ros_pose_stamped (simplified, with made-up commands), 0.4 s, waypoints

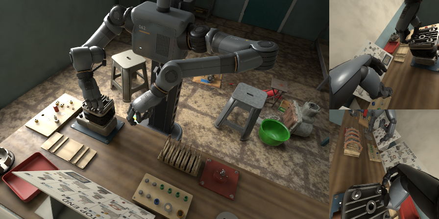R 506 -74 190, 0 0 -100, 64 77 0, 3, tips 17 33 107, 25 59 109, 6 45 64, -14 42 56. L 505 145 243, 0 0 -100, -83 57 0, 47, tips 17 -15 124, 26 -78 125, 6 -78 125, -13 -40 66. Base. Camera 946 400 832, -65 -24 -72, -43 90 9
right_pose: {position: {x: 0.5062, y: -0.0739, z: 0.1902}, orientation: {x: 0.340, y: 0.940, z: 0.001, w: 0.001}}
right_gripper: {position: 0.0027}
right_thumb: {thumb_x: 0.0166, thumb_y: 0.0331, thumb_z: 0.1072}
right_index: {index_x: 0.0251, index_y: 0.0594, index_z: 0.1094}
right_middle: {middle_x: 0.0056, middle_y: 0.0451, middle_z: 0.0639}
right_ring: {ring_x: -0.0135, ring_y: 0.0423, ring_z: 0.0563}
left_pose: {position: {x: 0.5045, y: 0.1445, z: 0.2433}, orientation: {x: 0.466, y: -0.885, z: 0.000, w: 0.001}}
left_gripper: {position: 0.0472}
left_thumb: {thumb_x: 0.0165, thumb_y: -0.0147, thumb_z: 0.1236}
left_index: {index_x: 0.0264, index_y: -0.0785, index_z: 0.1249}
left_middle: {middle_x: 0.0056, middle_y: -0.0784, middle_z: 0.1248}
left_ring: {ring_x: -0.0131, ring_y: -0.0401, ring_z: 0.0662}
base: {forward: 0.0000, left: 0.0000, turn_left: 0.000}

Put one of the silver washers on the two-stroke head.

right_pose: {position: {x: 0.5080, y: -0.0752, z: 0.1890}, orientation: {x: 0.340, y: 0.940, z: 0.001, w: 0.001}}
right_gripper: {position: 0.0004}
right_thumb: {thumb_x: 0.0182, thumb_y: 0.0418, thumb_z: 0.1035}
right_index: {index_x: 0.0240, index_y: 0.0501, index_z: 0.1045}
right_middle: {middle_x: 0.0056, middle_y: 0.0451, middle_z: 0.0638}
right_ring: {ring_x: -0.0135, ring_y: 0.0424, ring_z: 0.0568}
left_pose: {position: {x: 0.5048, y: 0.1446, z: 0.2432}, orientation: {x: 0.466, y: -0.885, z: 0.000, w: 0.001}}
left_gripper: {position: 0.0474}
left_thumb: {thumb_x: 0.0164, thumb_y: -0.0149, thumb_z: 0.1236}
left_index: {index_x: 0.0263, index_y: -0.0792, index_z: 0.1250}
left_middle: {middle_x: 0.0056, middle_y: -0.0787, middle_z: 0.1248}
left_ring: {ring_x: -0.0134, ring_y: -0.0400, ring_z: 0.0655}
